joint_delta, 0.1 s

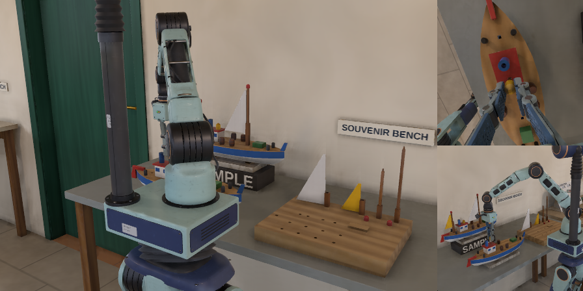R joints -49 35 -2 88 1 57 -44, 403 398 157, 0 -1 -100, 100 0 0, 18. Torso joints 445. Base. Camera -812 -680 609, 79 55 -26, 57 -82 -1

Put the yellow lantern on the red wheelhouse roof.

R500507501508500485501491 B500500500
